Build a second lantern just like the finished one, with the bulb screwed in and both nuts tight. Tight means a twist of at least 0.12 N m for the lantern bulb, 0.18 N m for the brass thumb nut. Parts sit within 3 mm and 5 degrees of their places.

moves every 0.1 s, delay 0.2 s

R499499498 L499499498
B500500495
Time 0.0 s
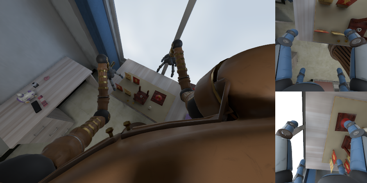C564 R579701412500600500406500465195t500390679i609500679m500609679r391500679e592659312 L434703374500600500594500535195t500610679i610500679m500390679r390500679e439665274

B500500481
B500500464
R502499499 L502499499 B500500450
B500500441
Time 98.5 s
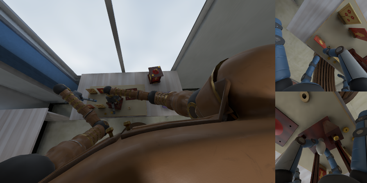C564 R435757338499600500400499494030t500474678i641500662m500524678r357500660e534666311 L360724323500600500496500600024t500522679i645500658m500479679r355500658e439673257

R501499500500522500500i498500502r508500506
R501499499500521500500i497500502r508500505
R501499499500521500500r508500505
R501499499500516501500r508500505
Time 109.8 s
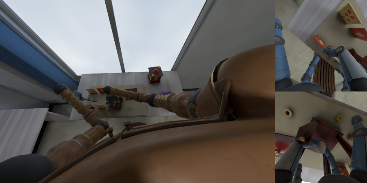C564 R435758338500600500411500545029t500476678i628500671m500525678r372500670e533668307 L360724323500600500496500600024t500522679i645500658m500479679r355500658e439673257

hold
Rm501490495r506500503
Rt500503499i501500500m500495498r501500501
Rt500501500i502500499m500499500r497500498
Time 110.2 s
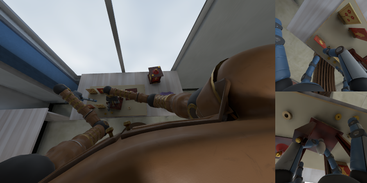C564 R435758338500600500412500548029t500476678i620500676m499525678r380500675e533668306 L360724323500600500496500600024t500522679i645500658m500479679r355500658e439673257

R501499499500499500500t500499500m500501500r496500498
R501499500500498500500t500498500m500502500
R501499500500492500500t500498499m500502499
R501499500500482500500t500498500m500502500
R501499500501474501500m500502500
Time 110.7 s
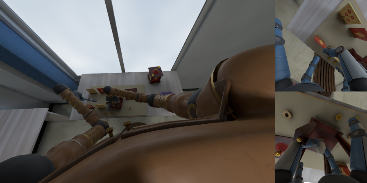C564 R435758338500600500409500542034t500473678i622500675m499527678r378500673e532668307 L360724324500600500496500600024t500522679i645500658m500479679r355500658e439673257

R501499500500469501500t500499500e502495514
R501499500500469500500
R502499501500474500500
R501499499500483500500
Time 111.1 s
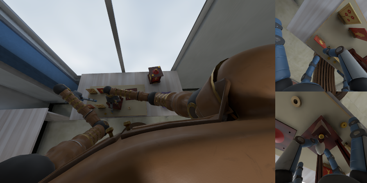C564 R434757339499600500400499500037t500472678i622500675m499528678r378500673e534666312 L360724324500600500496500600024t500522679i645500658m500479679r355500658e439673257

R501498500500493500500i505500497r494500497
Rt500499500i512500492m500501500r488500493
R501499499500500500500
Ri510500493r491500494
